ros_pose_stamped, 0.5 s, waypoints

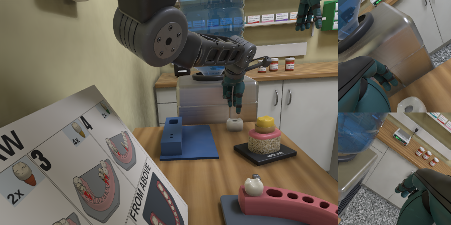R 590 -160 344, 0 0 -100, 100 0 0, 96, tips 15 -12 123, 21 106 124, 4 106 125, -13 107 122. L 576 71 92, 0 0 -100, -100 -2 0, 70, tips 15 -4 124, 24 -89 126, 6 -89 125, -10 -40 66. Base. Camera -210 235 323, 95 9 -29, 7 -99 -8
right_pose: {position: {x: 0.5903, y: -0.1597, z: 0.3444}, orientation: {x: 0.707, y: 0.707, z: 0.000, w: 0.000}}
right_gripper: {position: 0.0960}
right_thumb: {thumb_x: 0.0149, thumb_y: -0.0120, thumb_z: 0.1231}
right_index: {index_x: 0.0211, index_y: 0.1056, index_z: 0.1242}
right_middle: {middle_x: 0.0039, middle_y: 0.1063, middle_z: 0.1253}
right_ring: {ring_x: -0.0126, ring_y: 0.1067, ring_z: 0.1216}
left_pose: {position: {x: 0.5758, y: 0.0713, z: 0.0919}, orientation: {x: 0.715, y: -0.699, z: -0.001, w: 0.002}}
left_gripper: {position: 0.0699}
left_thumb: {thumb_x: 0.0152, thumb_y: -0.0043, thumb_z: 0.1243}
left_index: {index_x: 0.0239, index_y: -0.0893, index_z: 0.1256}
left_middle: {middle_x: 0.0063, middle_y: -0.0892, middle_z: 0.1254}
left_ring: {ring_x: -0.0099, ring_y: -0.0404, ring_z: 0.0660}
base: {forward: 0.0000, left: 0.0000, turn_left: 0.000}

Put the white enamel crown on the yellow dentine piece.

right_pose: {position: {x: 0.5900, y: -0.1596, z: 0.3443}, orientation: {x: 0.707, y: 0.707, z: 0.000, w: 0.000}}
left_pose: {position: {x: 0.5823, y: 0.0714, z: 0.0248}, orientation: {x: 0.670, y: -0.742, z: -0.001, w: -0.001}}
left_gripper: {position: 0.0695}
left_thumb: {thumb_x: 0.0153, thumb_y: -0.0044, thumb_z: 0.1243}
left_index: {index_x: 0.0239, index_y: -0.0895, index_z: 0.1256}
left_middle: {middle_x: 0.0062, middle_y: -0.0894, middle_z: 0.1255}
left_ring: {ring_x: -0.0099, ring_y: -0.0403, ring_z: 0.0654}
